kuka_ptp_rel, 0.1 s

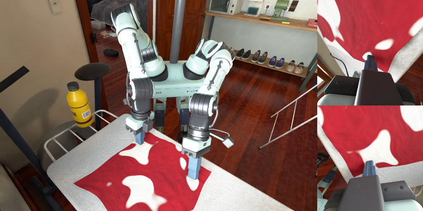R joints 4 34 3 87 -32 53 -28, 475 -245 893, 6 -7 -100, 68 -73 9, 0. L joints -18 69 18 43 -52 48 -98, 635 -82 898, 49 -13 -86, -52 75 -41, 0. Torso joints 327. Camera 900 -243 1400, -77 12 -62, 13 99 3

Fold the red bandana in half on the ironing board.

R: PTP_REL {A1 -0.45, A2 -1.78, A3 -0.31, A4 3.43, A5 -0.49, A6 -1.36, A7 1.24}
L: PTP_REL {A1 -0.20, A2 -2.88, A3 -1.31, A4 5.99, A5 -1.12, A6 -2.33, A7 3.43}
L: GRIP(0.4)
